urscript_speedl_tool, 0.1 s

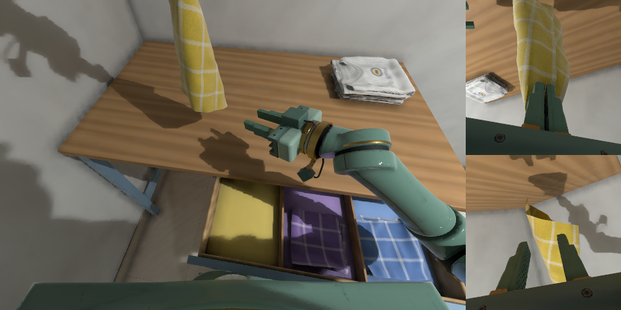R 52 311 294, -70 31 64, -67 0 -74, 36. L -103 77 376, 24 87 43, -69 -16 71, 2. Base. Head 0 57. Camera 1275, 0 84 54, 100 0 0

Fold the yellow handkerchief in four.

speedl(in_tool([0.014, -0.016, -0.005, -0.13, -0.05, -0.10]), a=5) # right
rq_move(172) # right
speedl(in_tool([0.011, 0.009, 0.002, 0.00, 0.06, 0.75]), a=5) # left
rq_move(255) # left
set_base([0.000, 0.000, 0.00])
set_head([0.00, 0.00])
